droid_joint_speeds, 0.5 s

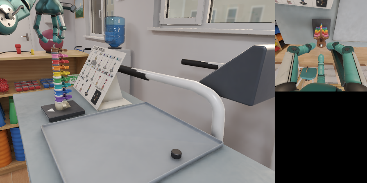R joints -45 43 93 11 -97 168, 442 392 1182, 1 0 -100, -46 -89 -1, 38, tips 0 -27 153, 24 14 153, -23 14 152. Torso joints 843. Base. Camera 272 -439 1231, 55 77 -31, 82 -57 4

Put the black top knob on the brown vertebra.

[0.00, 0.01, 0.00, 0.00, -0.01, 0.00, 0.58, 0.000, -0.038, 0.008, 0.032, 0.018, 0.008, -0.032, 0.017, 0.010, 0.000, 0.000, 0.000, 0.000]
